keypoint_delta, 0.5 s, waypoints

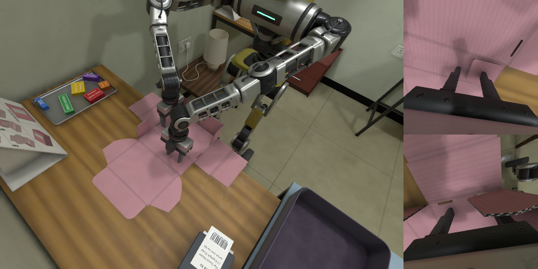R -62 705 569, 0 100 0, 63 0 78, 80. L -33 698 379, -9 99 -12, 82 1 -57, 45. Base. Camera 1500, 9 82 57, 99 -11 0

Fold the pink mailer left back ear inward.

R501496501489500483512500515 L513475486528509483447492540 B500500500
